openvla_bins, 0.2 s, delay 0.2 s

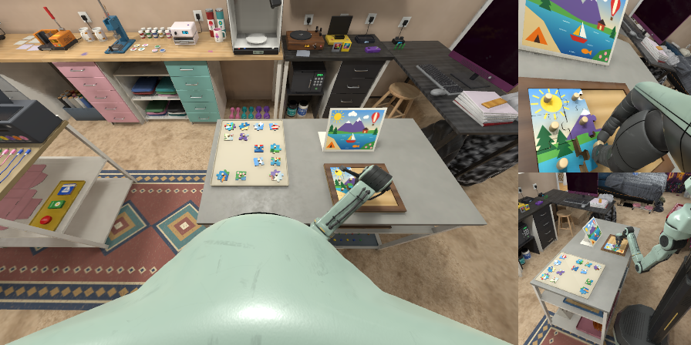R 444 62 783, 2 54 84, 74 -57 35, 0, tips 20 44 148, 22 69 150, 8 54 76, -14 51 67. Base. Head 0 57. Camera 755, -1 -54 -84

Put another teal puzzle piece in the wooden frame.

127 128 128 128 129 130 1 128 128 128 128 128 128 128 128 128 128 128 128 128 128 128 128 128
